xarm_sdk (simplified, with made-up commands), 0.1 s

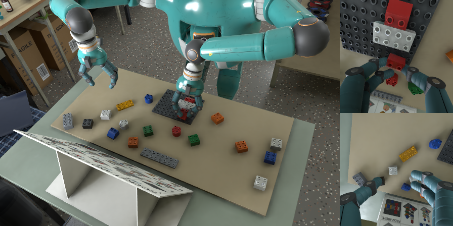R 508 -234 159, 0 0 -100, -27 96 0, 54, tips 0 -36 146, 12 35 146, -12 35 146. L 458 46 49, 24 -12 -96, -9 99 -15, 14, tips 0 15 145, 12 -21 147, -12 -11 145. Base. Camera 1056 305 784, -59 -31 -75, -38 92 -8
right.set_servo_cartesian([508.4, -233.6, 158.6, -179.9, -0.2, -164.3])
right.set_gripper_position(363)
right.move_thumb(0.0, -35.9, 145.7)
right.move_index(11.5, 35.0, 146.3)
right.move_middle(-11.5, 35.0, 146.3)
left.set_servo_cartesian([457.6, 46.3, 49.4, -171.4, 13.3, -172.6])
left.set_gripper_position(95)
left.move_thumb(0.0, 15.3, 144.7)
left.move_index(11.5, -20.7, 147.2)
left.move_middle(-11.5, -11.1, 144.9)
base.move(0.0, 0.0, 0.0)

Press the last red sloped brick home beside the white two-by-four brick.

right.set_servo_cartesian([508.4, -233.7, 158.5, -179.9, -0.1, -164.3])
right.set_gripper_position(365)
right.move_thumb(0.0, -36.2, 145.8)
right.move_index(11.5, 35.4, 146.4)
right.move_middle(-11.5, 35.4, 146.4)
left.set_servo_cartesian([451.3, 39.6, 47.4, -171.4, 13.3, -167.6])
left.set_gripper_position(3)
left.move_thumb(0.0, 12.3, 143.7)
left.move_index(11.5, -14.7, 146.2)
left.move_middle(-11.5, -12.2, 145.9)
base.move(-0.2, -0.1, 0.0)
